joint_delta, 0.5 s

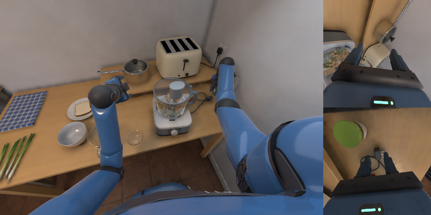R joints 30 54 47 0 -100 -128, 627 -534 84, 0 0 -100, -99 -14 0, 38. L joints -20 25 130 -3 -101 -65, 585 41 301, 78 -24 -58, 63 23 74, 78. Torso joints 587. Base. Camera 103 -19 726, 59 -15 -79, -25 -97 0

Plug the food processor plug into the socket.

R501500492500508504500 L500499500500501500500 B500500500
